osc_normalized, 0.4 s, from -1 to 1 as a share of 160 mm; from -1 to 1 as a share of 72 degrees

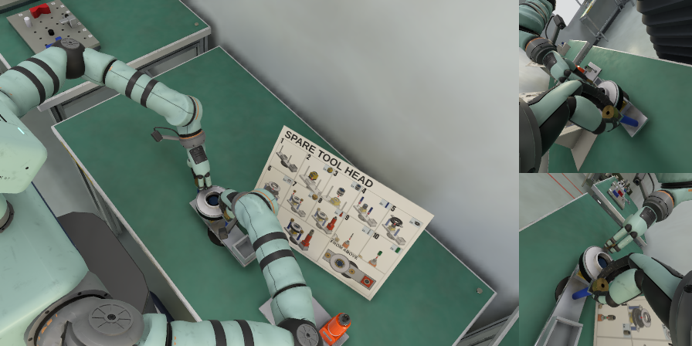R 424 -62 134, 0 -1 -100, 24 97 -1, 19, tips 13 23 104, 21 55 105, 6 55 105. L 422 62 134, 0 1 -100, 15 99 1, 19, tips 13 -23 104, 20 -55 105, 5 -55 105. Base. Camera 88 -429 1080, 42 36 -83, 75 -65 10

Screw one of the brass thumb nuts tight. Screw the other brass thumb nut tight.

[0.004, 0.000, 0.000, 0.001, -0.001, -0.578, 0.88, 0.000, 0.000, 0.000, 0.000, 0.000, 0.000, 0.000, 0.000, 0.000, 0.002, 0.003, 0.000, 0.003, 0.004, -0.616, 0.88, 0.000, 0.000, 0.000, 0.000, 0.000, 0.000, 0.000, 0.000, 0.000, 0.000, 0.000, 0.000]
